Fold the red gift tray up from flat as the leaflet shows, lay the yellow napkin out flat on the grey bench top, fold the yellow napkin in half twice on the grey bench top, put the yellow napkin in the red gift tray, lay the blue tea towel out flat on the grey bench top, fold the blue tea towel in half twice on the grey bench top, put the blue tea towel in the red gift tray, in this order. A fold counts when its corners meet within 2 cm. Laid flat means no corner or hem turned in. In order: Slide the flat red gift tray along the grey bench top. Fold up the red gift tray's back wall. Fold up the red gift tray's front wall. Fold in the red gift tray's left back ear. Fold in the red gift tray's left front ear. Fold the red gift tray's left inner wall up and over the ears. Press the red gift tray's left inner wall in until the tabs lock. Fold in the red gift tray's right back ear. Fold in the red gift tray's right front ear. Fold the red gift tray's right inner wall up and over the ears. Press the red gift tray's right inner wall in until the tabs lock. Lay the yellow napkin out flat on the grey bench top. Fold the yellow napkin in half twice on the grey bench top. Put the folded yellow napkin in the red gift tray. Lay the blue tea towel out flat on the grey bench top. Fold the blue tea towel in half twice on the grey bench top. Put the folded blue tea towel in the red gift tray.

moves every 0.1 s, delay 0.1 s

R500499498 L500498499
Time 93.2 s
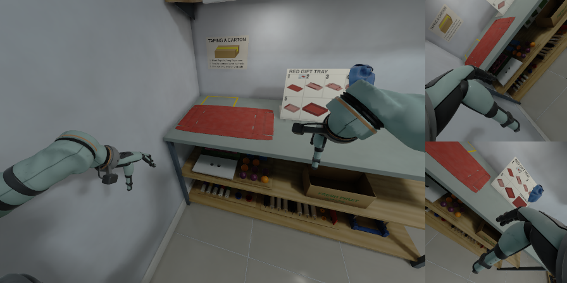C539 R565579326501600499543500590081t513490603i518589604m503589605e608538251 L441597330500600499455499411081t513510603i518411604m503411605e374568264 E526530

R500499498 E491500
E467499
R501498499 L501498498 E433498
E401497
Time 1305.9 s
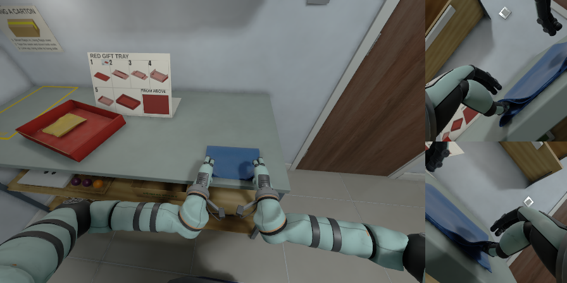C547 R537625328507568573505427568027t512519604i518559606m504559605e604597256 L499624330513569572486573433027t513481605i518441605m503441605e415602280 E508536

R497499487e500502497 L498497490e498501498
R497499485 L498497487
R498499485 L498498488
R499499485 L498499488
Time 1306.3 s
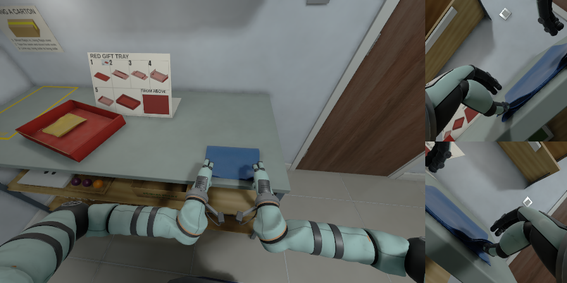C547 R536625322507568573505427568026t512520604i518559606m504559605e605599254 L498623325513569571486573433027t513481605i518441605m504441605e414603278 E508536

R498499485 L497499488
R498496483498500500500 L497497485498500500500e498502496
R497493480495500500500 L497495482495500500500
R497493478494500500500e501504494 L498494481494500501500
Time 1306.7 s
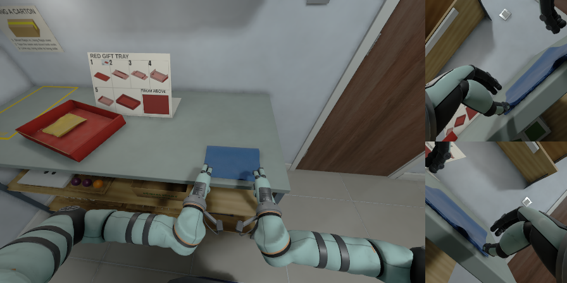C547 R536624315507571570505430571026t512520604i518559606m504559605e605602250 L497623319513571569485570430027t513481605i518441605m504441605e412605275 E508536

R497493479495500500500 L498494481495500501500
R499495487 L499496488
R500497495
R500499499
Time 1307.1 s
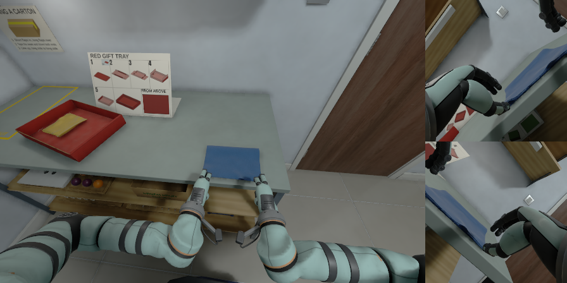C547 R535622309507574567505433574026t512520604i518559606m504559605e605603248 L497622314512575565485567427027t513481605i518441605m504441605e412607273 E508536

hold
L500498499
hold
hold
L500498499
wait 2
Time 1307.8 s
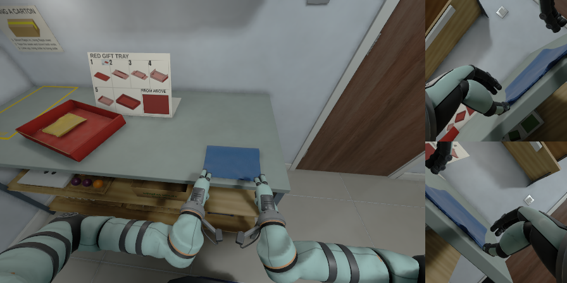C547 R535622309507574567505433574026t512520604i518559606m504559605e605603248 L497621314512575565485567427027t513481605i518441605m504441605e412607273 E508536

R500497502498500500500t500497500i500502500m500502500 L500497502498499501500t500502500i500497500m500497500
R500495506495500501500t500492500i500508500m500508500 L501494506495500501500t500508500i500492500m500492500
R501493509492500501500t500491500i500509500m500509500 L502492510492500501500t500508500i500492500m500492500
R502491512491500500500e500491512 L502491513491500502500m500494500e504492512
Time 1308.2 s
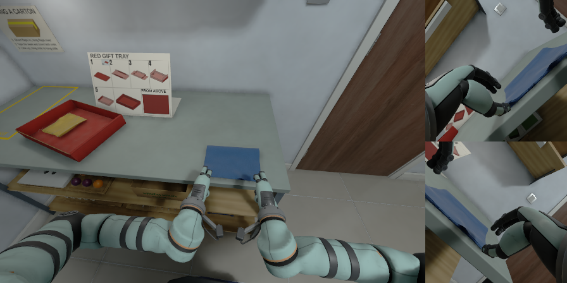C547 R535621311506578563506437578035t512516604i518563606m504563606e605602249 L497620316511578561484562424035t513484605i518436605m503436605e412606274 E508536

R502490514490500501500 L502490514490500502500
R502490514490500501500 L502490514490500502500
R502491513490500501500 L502491513490500502500
R501492514490500501500 L502491513490500501500
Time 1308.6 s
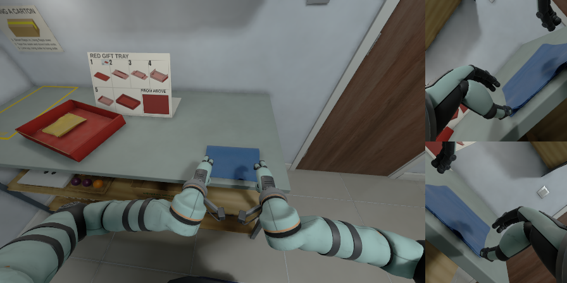C547 R536618316505586550506450586044t512511604i518568606m504568606e605599254 L498617322508587549482549415043t512489605i518433605m503432605e415604278 E508536

R501494515490500500500e497488515 L501493514490500501500e505490512
R501495515490500500500 L501495515491500502500
R501497516490500501500 L502498516491500502500
R502498516490500501500 L502499516490500502500
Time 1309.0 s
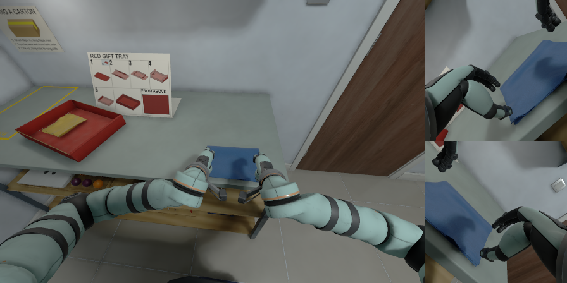C547 R536617324504594534507466594045t512511604i518568606m504568606e604593261 L499616329506594533481534408043t512489605i518433605m503432605e418600284 E508536

R502499516490500501500 L502499516490500502500
R502499516490500501500 L502499515490500501500
R502499516490500501500 L502500516490500501500e507488513
R501500515490500501500 L502501516490500502500
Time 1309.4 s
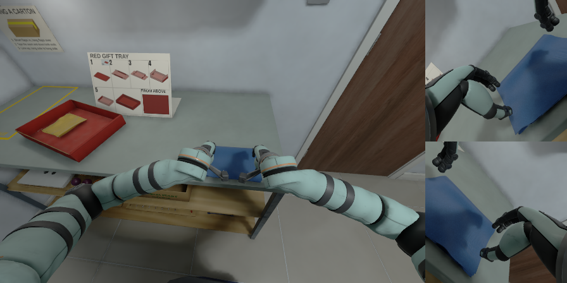C547 R537617330503598520507479598045t512511604i518568606m504568606e602590264 L500617335503598520481520404044t512489605i518433605m503432605e421597287 E508536

R501502515491500501500e494489512 L502503515491500502500
R502505513491500501500 L502505514491500501500
R502510511492500500500 L502509512492500501500
R501514510494500500500 L503514509494500501500
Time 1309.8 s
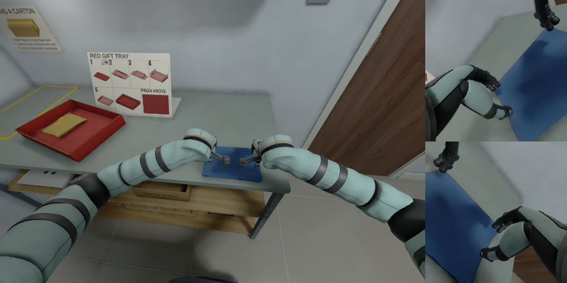C547 R538621336502600504507496600045t512511604i518568606m504568606e599586270 L501620342500600504480504402044t513489605i518433605m503432605e425592292 E508536

R501514506496500501500 L501514506496500501500
R501511503498500501500 L500512503498500501500
R501506501499500500500 L500506500
L499501499
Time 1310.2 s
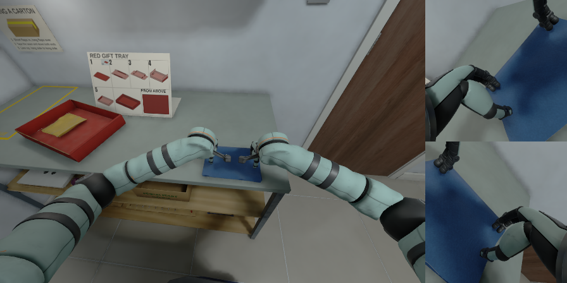C547 R538626338501600500507500600045t512511604i518568606m504568606e597587270 L501626344499600499480499402044t513489605i518433605m503432605e427593292 E508536

hold
L500498499
hold
R500501499 L500501499
R500503499 L500503499
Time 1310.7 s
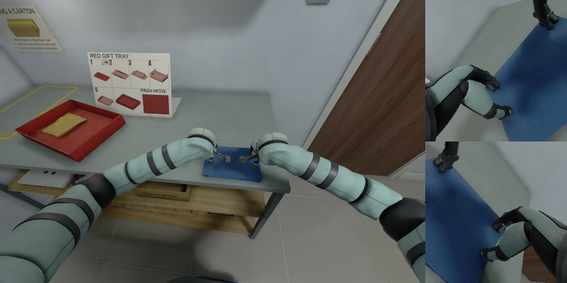C547 R539627338501600500507500600045t512511604i518568606m504568606e597587270 L501626344499600500480499402044t513489605i518433605m503432605e427593292 E508536

R499504498 L500504499
R499504498 L500504499
R500503499 L500503499
hold
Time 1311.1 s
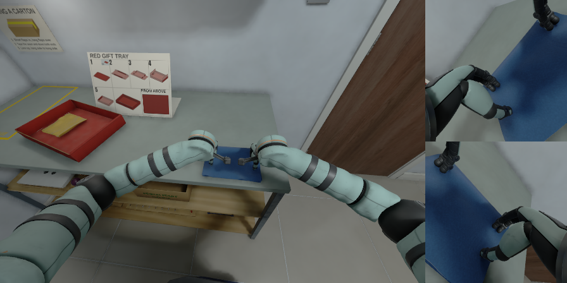C547 R538629338501600500507500600045t512511604i518568606m504568606e597588270 L501629344499600500480500402044t513489605i518433605m503432605e427594291 E508536

R500500499 L499500499
L499500499
R500500499 L500500499
L500500499
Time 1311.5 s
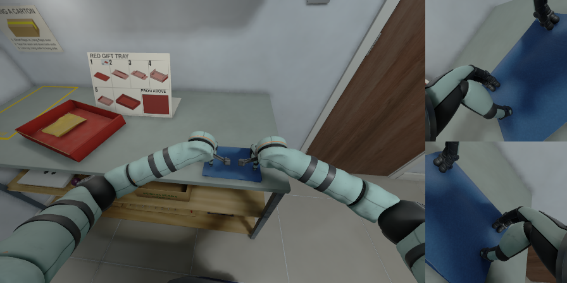C547 R539630338501600500507500600045t512511604i518568606m504568605e597589270 L501629344499600500480500402044t513489605i518433605m503432605e427594291 E508536

hold
hold
hold
R499500497 L500499496
R499500494t501500500m500499500 L499500494
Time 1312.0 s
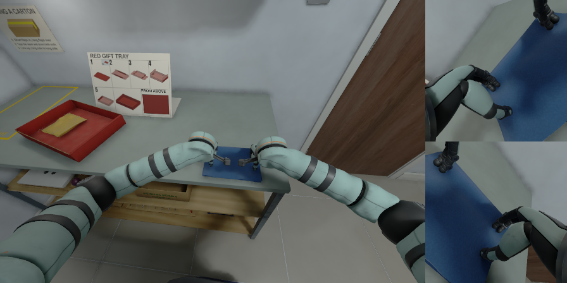C547 R539630338501600500507500600045t512511604i518568606m504568605e597589270 L501630344499600500480500402044t512489605i518433605m503432605e427595291 E508536

R499499493 L499500493t500501500
R499500493 L499499493
R499500493 L499499493
R500499493 L499500494
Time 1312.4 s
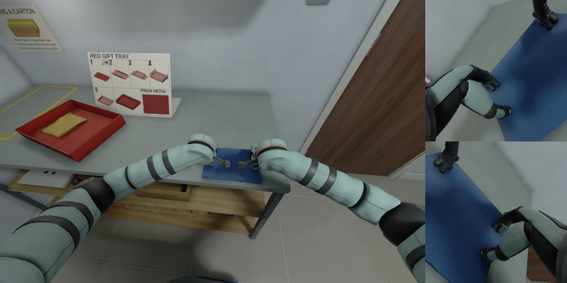C547 R538630336501600500507500600044t513511604i518568606m504568605e598589269 L501630342499600500480500402043t513488605i518433605m503432605e426596290 E508536

L500500496
R500500498 Lt501502499
Rm499499500
Lt501502500
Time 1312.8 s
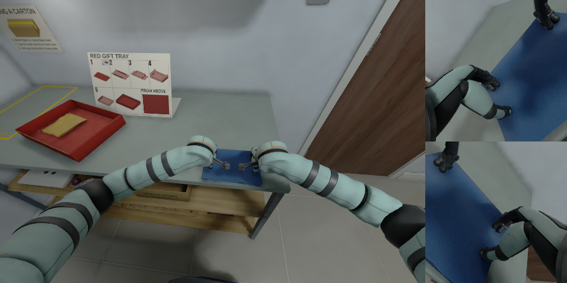C547 R538630335501600500507500600044t513511604i518568606m503568605e598590268 L500630341499600500480500402044t513489604i518433605m503432605e426596290 E508536

Lt500502500
Rm500499500
Rt500499501 L500499498
R499499496 L500499495m500501500
R499499492 L499500492t500501500
R499500491 L499500491t500501501
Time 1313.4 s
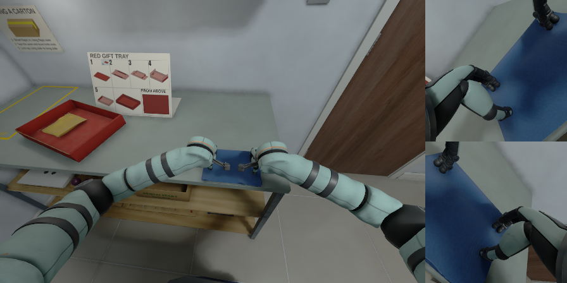C547 R538630333501600500507500600044t513511605i518568606m503567605e598590268 L500630339499600500480500402045t513490604i518433605m503432605e425596289 E508536

R499500491t499499500 L499499491i499500500
R499500490t499499499 L499500491
R499500491 L499500491
R499500491t500499499 L499500491i500499500
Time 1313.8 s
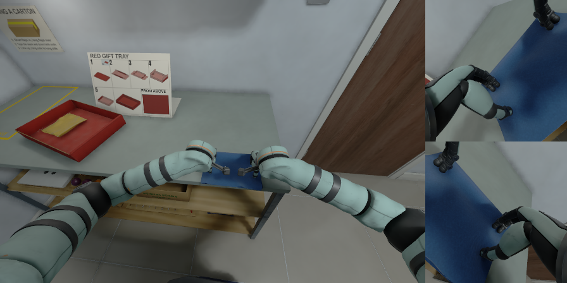C547 R537630330501600500507500600044t512511605i518568606m503567605e599591267 L500630336499600500480500402044t513489605i517433605m503433605e425597289 E508536

R499500491 L499500490
R498499491m501500500 L499500490t500501500
R498500491 L499500491
R499500491 L499500491i501500500
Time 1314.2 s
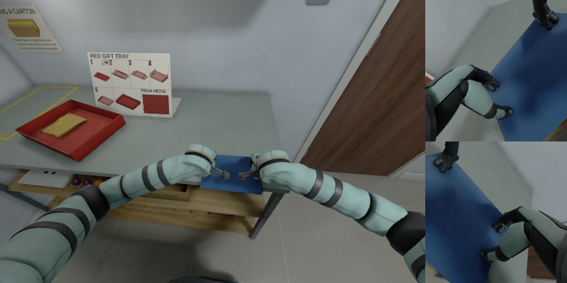C547 R537630326501600500507500600045t512511604i518568606m504568605e600592265 L499630332499600500480500402044t513489605i517432605m503433605e423599287 E508536

R499500491 L498500491
R499500494t501499501 Lt500502500m500500501
Rm500499501
hold
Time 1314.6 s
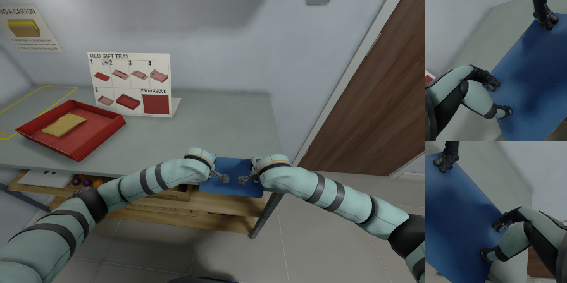C547 R536630324501600500507500600045t512511605i518568606m504568605e600593264 L499630330499600500480500402044t513489605i518432605m504432606e423600286 E508536

L500500499
R500500499
Rm499499500
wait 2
Rt501499499
R500499499 L500498499
R499494499 L499494498499500500500m500500499
R497489498 L498489498
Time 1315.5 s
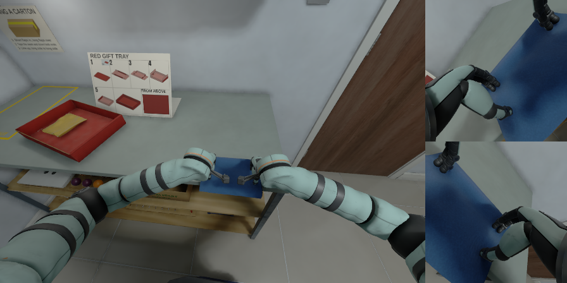C547 R536630324501600500507500600045t513510604i518568606m503567605e600592265 L499629330499600500480499402045t513489605i518432605m503432606e423599286 E508536

R497486498t500501500 L498486498t500500499
R497487498 L499487498500500499500t500499500
R498492498m500501500 L500492499
L500497499
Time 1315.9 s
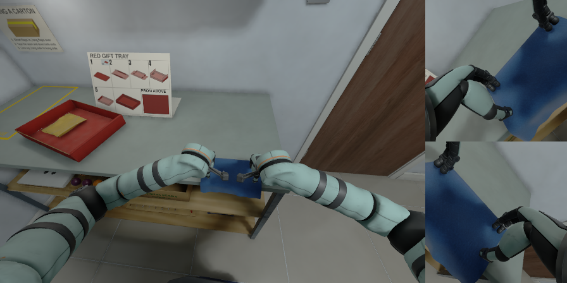C547 R535625324501600500507500600044t513511604i518568606m503567605e600591266 L499625329500600499480499402045t513490604i518432605m504432605e423598287 E508536

hold
hold
hold
hold
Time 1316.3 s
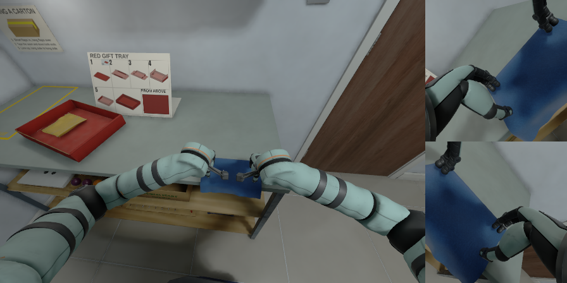C547 R535625323501600500507500600045t513511604i518568606m503568605e600591266 L499625329500600499480499402044t513489605i518432605m504432605e423598287 E508536

hold
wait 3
R500496494505501499500t499496501i500504500m500504500 L498496493505500499500t500505500i500496500m500495500
R499494488510501499500t499493501i500507500m500507500 L497493487510500498500t500507500i500493500m500493500
R498493485512500499500 L497493485512500498500
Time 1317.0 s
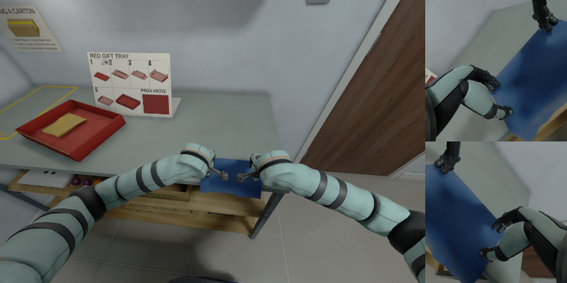C547 R535624323501600503508497600046t513510604i518569606m503568605e600592265 L498624328501600502480502402046t513490605i518431605m503432605e422599286 E508536

R498493485513500499500t500496500 L498493486513500498500
R498494486513500499500 L498493486513500498500
R498494486512500499500 L498493486512500498500
R499494486512500499500 L499494485512500498500e493503493
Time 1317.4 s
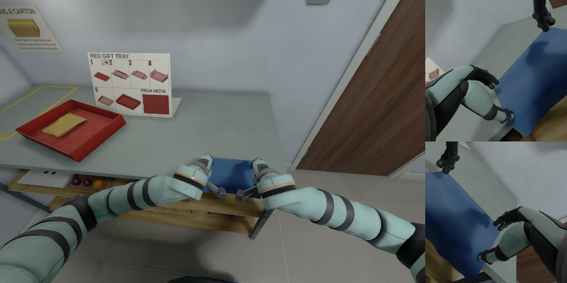C547 R534622317503597524508476597058t513504605i518575606m503575605e602597259 L497621323504597523481523405058t513496605i518425605m503426605e417603280 E508536

R499495486513500499500 L499494485512500498500
R499498486514500498500e503505491 L499498486513500498500
R498502485514500498500 L498503485514500498500
R498505485514500499500 L498504485514500497500
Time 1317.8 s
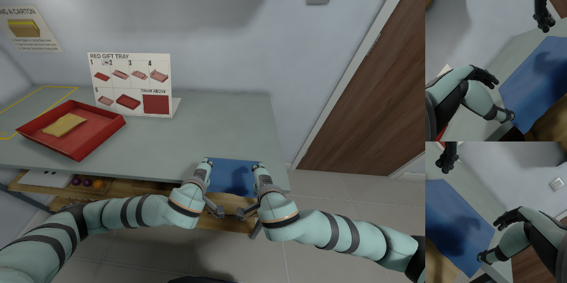C547 R534620313505591541507459591059t513504605i518575606m503575605e603599256 L497619318507592539482540410058t513496605i518425605m503426605e415604278 E508536

R498505485515500499500 L498504485515500497500
R498504485515500499500 L498505485515500497500
R498504485515500499500e500506493 L498505486514500497500e496503493
R498504486515500499500 L498505486514500498500
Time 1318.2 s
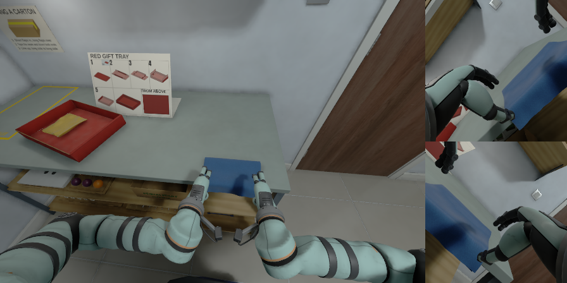C547 R533622306506578562506438578059t513504605i518575606m503575605e604604249 L496622312512579560484562423058t513496605i518425605m503425605e411607272 E508536

R498505488514500499500 L498505487515500498500
R499507491514500499500 L498507491514500497500
R499509493514500499500 L499509494513500497500
R499510495513500499500 L500510496514500498500e504503498
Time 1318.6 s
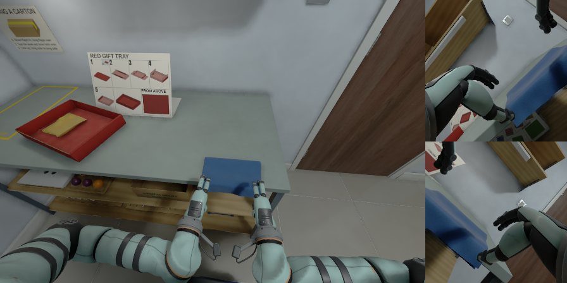C547 R533624303508565576505424564059t513504605i518575606m503575605e603606247 L495624308514565574487576436058t513496605i518425605m503425605e411609269 E508536

R500510495513500499500 L500510496514500498500
R500510495514500499500 L500509496513500497500
R500510496514500499500e492507498 L500509496513500497500
R500510496513500499500 L499510496513500498500
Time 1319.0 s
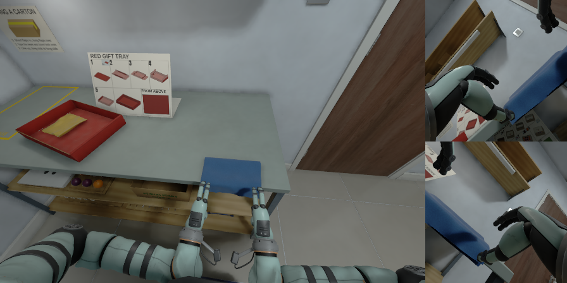C547 R532629301509545589503410544059t513504605i518575606m503575605e600610244 L495628306517546587491589455058t513496605i518425605m503425605e413612266 E508536

R499509496512500499500 L499509496512500498500
R499505497507500499500 L499504497508500499500
hold
L500499499
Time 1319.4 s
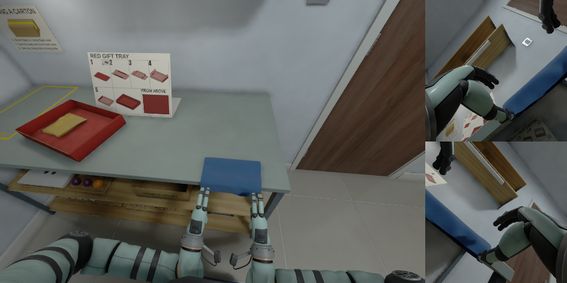C547 R532632300509531594502405531059t513504605i518575606m503575605e597612242 L495631305518532593493595469058t513496605i518425605m503425605e415614264 E508536

R500499499500500500500
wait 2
L500499500
L500500500
hold
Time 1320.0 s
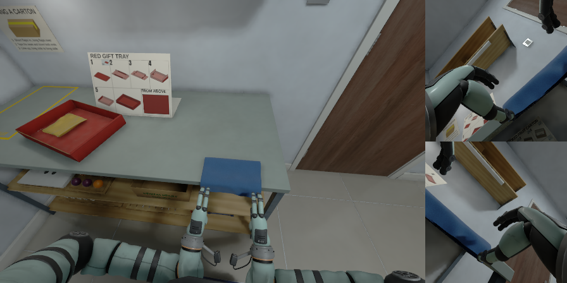C547 R532632300509532594502405532059t513504605i518575606m503575605e597612242 L495631305517532593493595469058t513496605i518425605m503425605e415614264 E508536

hold
hold
R500499501501500500500t500495500i500505500m500505500 L500499500t500505500i500495500m500495501
R500501502502500500500 L500501502501500500500
R501502503502500500500 L500503503502500499500t500505500
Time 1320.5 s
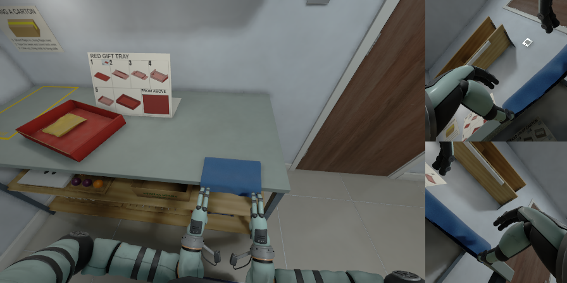C547 R532632301509531595502405531063t513502605i518577606m503577605e597613243 L495632306517532593493595469062t513498605i518423605m503423605e415614264 E508536

R501502503502500500500 L500504503503500499500m500498500
R501502503503500500500 L500503503503500500500
R500503503503500499500 L501502503502500500500
R500503503502500499500 L501503503502500499500
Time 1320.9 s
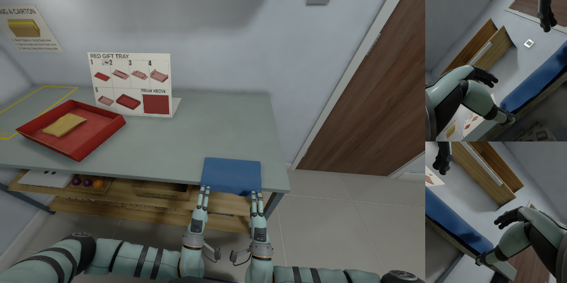C547 R533634303509527596502404527068t513499605i518580606m503579605e596613243 L495634308518528594493596473069t513502605i518420605m503420606e417615264 E508536

R500502503502500500500 L501503503503500499500
R501502503502500500500 L500502503
R501502503502500500500 L500503503502500500500e504499504
R500502503503500500500 L501503503503500500500
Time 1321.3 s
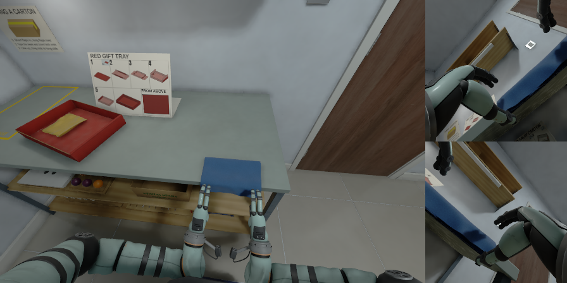C547 R533635304509524597501403524068t513499605i518580606m503579605e595614243 L496635309518525595494597476069t513502605i518420605m503420606e418616263 E508536

R500502503 L501502504
R501500504 L501500505
R501499505 L501499505
R501499505 L500499505
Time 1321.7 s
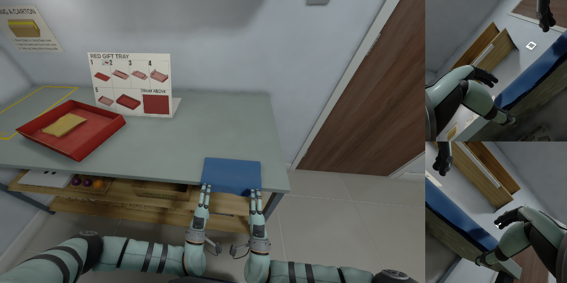C547 R533636306509522597501402522068t513499605i518580606m503579605e593614243 L496637312518522596494597478069t513502605i518420605m503420606e420616265 E508536

R501498505 L500498505
R500498505 L501498505
R500499505 L501499504
R501499504e499498506 L500499504
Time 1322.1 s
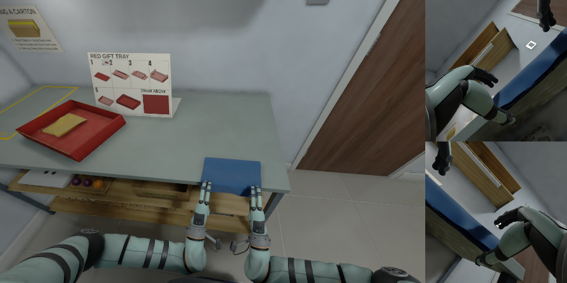C547 R534636309509522597501402521068t513499605i518580606m503579605e593614245 L496637314518522596494597478069t513502605i518420605m503420606e421615266 E508536

R501498504 L500499505
R500498504 L500499505
R500499505 L500499504
R500499505 L501499504
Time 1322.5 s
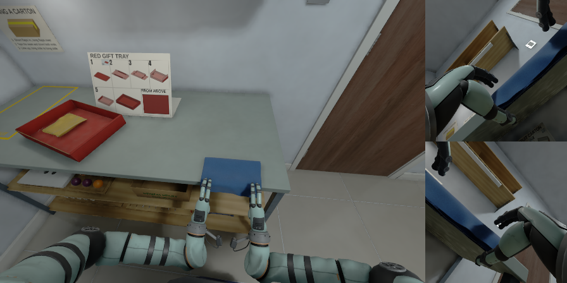C547 R534636311510522597501402522068t513499605i518580606m503579605e593613246 L496637316518522596494597478069t513502605i518420605m503420606e421615267 E508536

R501499504 L501499504
R501499504 L500499504
R501499505 L500498504
R500498505 L500498505
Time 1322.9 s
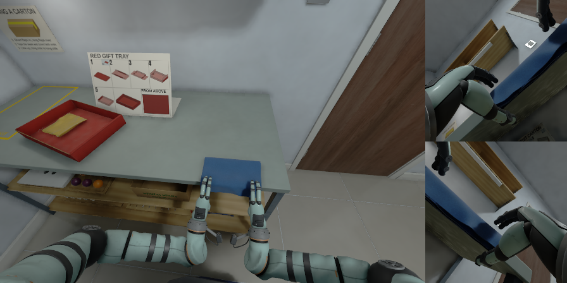C547 R534637314509522597501402522068t513499605i518580606m503579605e592612247 L497637319518522596494597478069t513502605i518420605m503420606e421615268 E508536

R500498504 L500499505
R501499504 L501499504
R501499505 L501499504
R500498504 L501499503
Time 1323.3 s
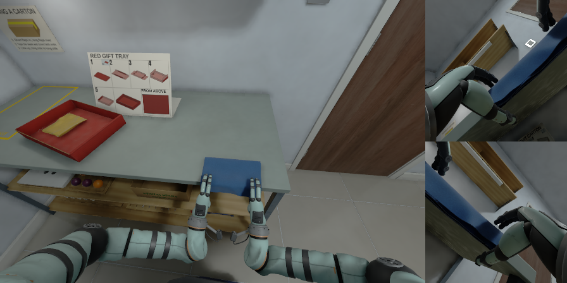C547 R534637316509522597501402522068t513499605i518580606m503579605e592612248 L497637321518522596494597478069t513502605i518420605m503420606e422614269 E508536

L500498501
hold
hold
hold
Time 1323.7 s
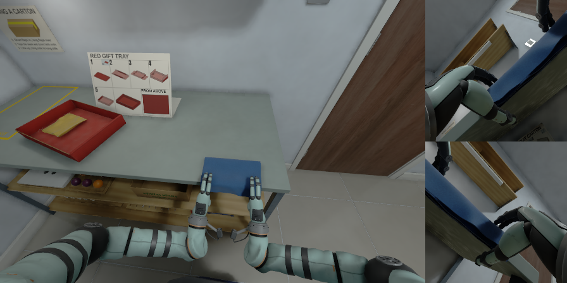C547 R534637317509522597501402522068t513499605i518580606m503579605e592612249 L497637322518522596494597478069t513502605i518420605m503420606e422614269 E508536

R500498500 L500499501
R500498502 L501498503
R500498503 L501497504
R501498503 L500498504
R501498503 L500498504
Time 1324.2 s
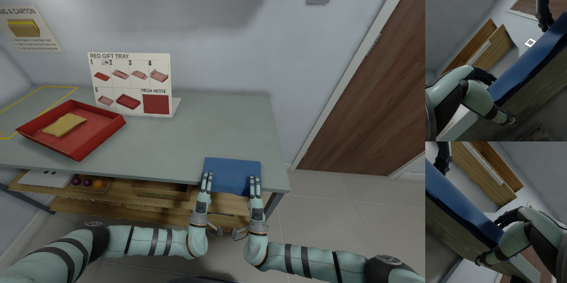C547 R534636318510522597501402522068t513499605i518580606m503579605e592612249 L497637323518522596494597478069t513502605i518420605m503420606e423614270 E508536

R500496501 L500496502
R500495499 L500494498
R500494498 L500494496
R500494497 L500494496e499497503
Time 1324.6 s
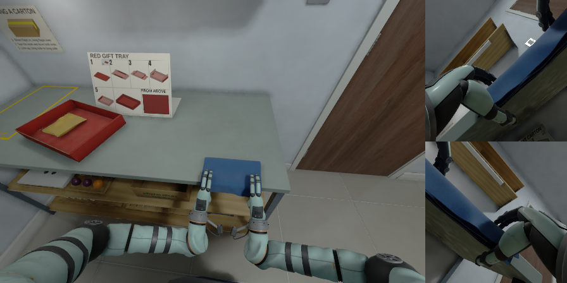C547 R535635319509522597501402522068t513499605i518580606m503579605e592611250 L497635324518523596494597478069t513502605i518420605m503420606e422613270 E508536

R499495496 L500494496
R499496496 L499495496
R499496496 L499495495
R499496496 L500495495
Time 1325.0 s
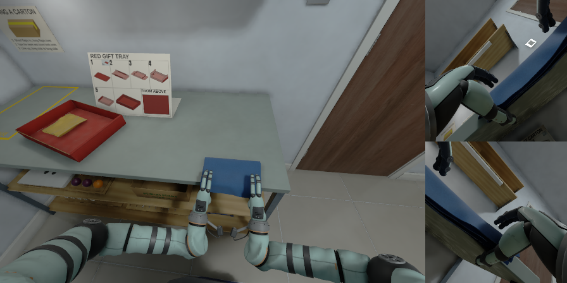C547 R535634318510522597501402522068t513499605i518580606m503579605e593611249 L497634322518523596494597478069t513502605i518420605m503420606e421613271 E508536

R499496496 L500496495
R499496495e501498503 L500496494
R499496495 L499496494
R499495497 L499495496
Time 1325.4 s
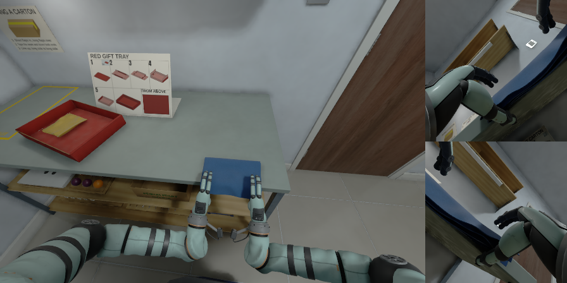C547 R534633316509522597501402522068t513499605i518580606m503579605e594610250 L497632320518523596494597478069t513502605i518420605m503420606e420613270 E508536

R499494497 L500494497
R500494497 L500493497
R500494497 L500493497
R500494497 L500493497
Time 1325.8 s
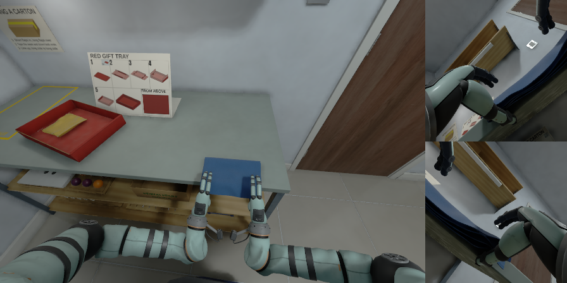C547 R534631315509522597501402522068t513499605i518580606m503579605e594610250 L497631319518523596494597478069t513502605i518420605m503420606e419612270 E508536

R500494497 L499493497
R500494497 L499493497
R500494498 L500494497
R500494498 L500494498
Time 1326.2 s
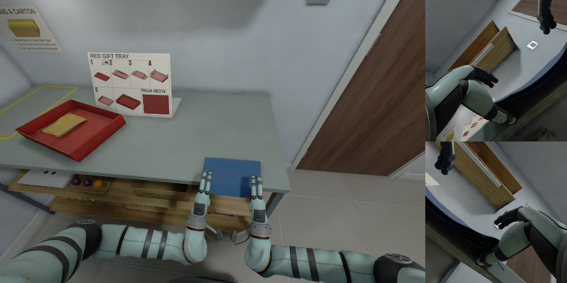C547 R534629314509522597501402522068t513499605i518580606m503579605e596609249 L497628318518523596494597478069t513502605i518420605m503420606e418612270 E508536

R500493497 L500493498
R500493497 L500493498
R500493498 L499494498
R500492498 L499494498
